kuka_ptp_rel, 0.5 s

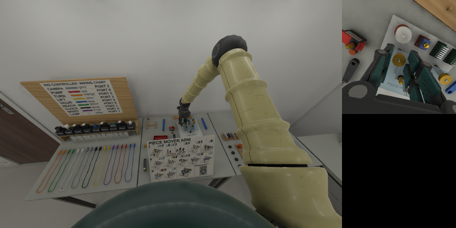R joints 112 5 11 88 -27 -27 10, 797 -175 71, 0 0 -100, 23 -97 0, 31. Torso joints 784. Base. Head -5 45. Camera 131 -7 855, 70 -6 -71, -9 -100 0

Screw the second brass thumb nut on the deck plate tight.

PTP_REL {A1 -1.09, A2 4.26, A3 5.21, A4 -0.11, A5 -12.43, A6 -2.88, A7 -22.06}
